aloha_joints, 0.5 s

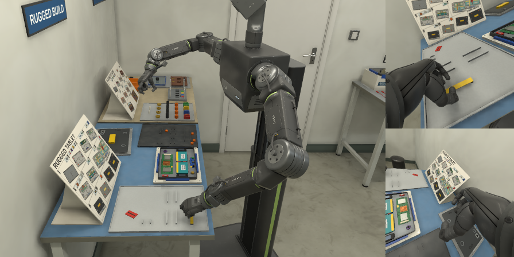R joints 100 98 -110 112 -67 48 162, 402 -376 303, -13 28 -95, 91 42 0, 30, tips 13 10 91, 13 69 91, 6 37 62, -9 34 55, -18 33 50. L joints 38 64 -98 104 -23 -14 114, 351 211 29, -10 -36 -93, -96 27 0, 10, tips 14 -23 91, 15 -56 92, 6 -36 63, -8 -34 56, -18 -33 50. Torso joints 871. Base. Camera 661 1101 875, -29 -84 -46, -95 31 3
[0.660, 1.126, -1.719, 1.816, -0.400, -0.237, 1.991, 0.13, 0.014, -0.023, 0.091, 0.015, -0.056, 0.092, 0.006, -0.036, 0.063, -0.008, -0.034, 0.056, -0.018, -0.033, 0.050, 1.737, 1.716, -1.925, 1.948, -1.163, 0.845, 2.826, 0.37, 0.013, 0.010, 0.091, 0.013, 0.069, 0.091, 0.006, 0.037, 0.062, -0.009, 0.034, 0.055, -0.018, 0.033, 0.050, 0.871, 0.000, 0.000, 0.000]

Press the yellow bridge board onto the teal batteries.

[0.588, 1.082, -1.657, 1.749, -0.450, -0.220, 2.014, 0.13, 0.014, -0.023, 0.091, 0.015, -0.056, 0.092, 0.006, -0.036, 0.063, -0.008, -0.035, 0.056, -0.018, -0.033, 0.050, 1.737, 1.716, -1.925, 1.947, -1.163, 0.845, 2.826, 0.37, 0.013, 0.010, 0.090, 0.013, 0.069, 0.091, 0.006, 0.037, 0.061, -0.009, 0.034, 0.055, -0.018, 0.033, 0.050, 0.871, 0.000, 0.000, 0.000]
